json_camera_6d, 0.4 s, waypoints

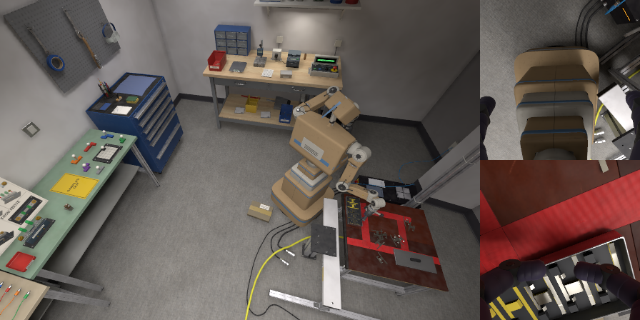R 967 442 1674, 4 61 79, -62 63 -46, 24, tips 0 -21 130, 0 20 131. L 866 -200 1816, 4 62 78, 61 61 -51, 126, tips 0 75 146, 0 -74 147. Base. Camera 1673, -4 -62 -78
{"right": {"position": [0.967, 0.442, 1.674], "rotation": [0.780, 0.477, -0.405, -0.624, 0.632, -0.460], "gripper": 0.024, "thumb": [0.000, -0.021, 0.130], "index": [0.000, 0.020, 0.131]}, "left": {"position": [0.866, -0.200, 1.816], "rotation": [0.788, -0.501, 0.358, 0.614, 0.605, -0.506], "gripper": 0.126, "thumb": [0.000, 0.075, 0.146], "index": [0.000, -0.074, 0.147]}, "base": [0.000, 0.000, 0.000]}

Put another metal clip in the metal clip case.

{"right": {"position": [0.992, 0.468, 1.651], "rotation": [0.999, -0.005, -0.041, -0.022, 0.787, -0.617], "gripper": 0.024, "thumb": [0.000, -0.021, 0.129], "index": [0.000, 0.020, 0.130]}, "left": {"position": [0.867, -0.200, 1.816], "rotation": [0.788, -0.501, 0.357, 0.614, 0.605, -0.507], "gripper": 0.126, "thumb": [0.000, 0.075, 0.146], "index": [0.000, -0.074, 0.147]}, "base": [0.000, 0.000, 0.000]}
